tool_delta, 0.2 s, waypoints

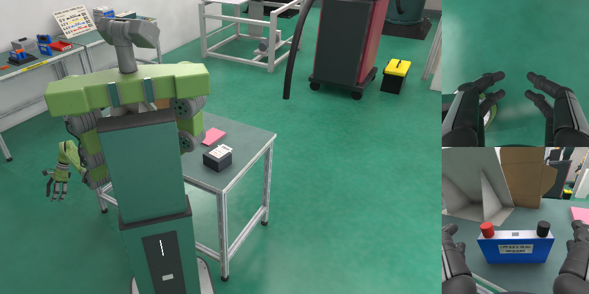R -466 1075 1638, 21 22 95, 98 0 -21, 126, tips 19 -96 131, 18 95 134, -18 96 134, -18 -96 134. L -869 1167 1258, -34 82 -46, -71 9 69, 36, tips 18 26 147, 18 -26 147, -18 -26 147, -18 26 147. Base. Camera 1182, -2 58 82, 100 3 0

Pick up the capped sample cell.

R476497513499500500500t500512507i500480510m500480510r500520510 L500500500500500500499m500500500 B500500500
